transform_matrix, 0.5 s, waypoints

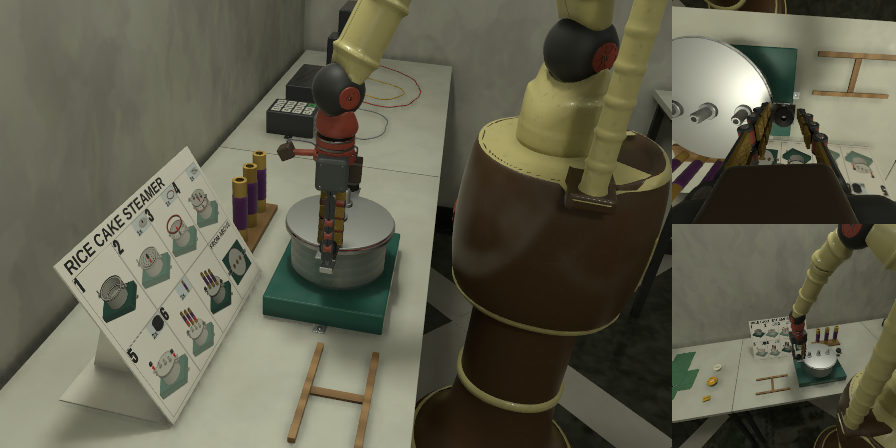R 391 327 173, 0 0 -100, -21 98 0, 42. Base. Camera 141 1211 760, 22 -83 -51, -95 -30 6
matrix: -0.978 -0.208 0.000 0.391 -0.208 0.978 -0.003 0.327 0.001 -0.003 -1.000 0.173; gripper: 0.042
base: 0.000 0.000 0.000

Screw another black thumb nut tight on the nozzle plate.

matrix: -0.979 -0.206 0.000 0.392 -0.206 0.979 -0.003 0.327 0.001 -0.003 -1.000 0.173; gripper: 0.026
